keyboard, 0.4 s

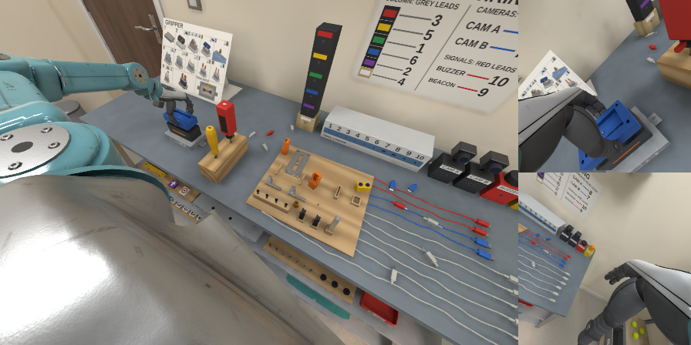R 547 165 -163, 0 100 0, 71 0 71, 96, tips 15 -12 123, 21 106 124, 4 106 125. L -287 465 622, -2 100 2, -53 0 -85, 52, tips 16 -12 124, 21 -79 125, 4 -80 125. Base. Head 45 52. Camera 570, 0 79 61, 100 0 0

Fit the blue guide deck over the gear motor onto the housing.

L> f9 x14
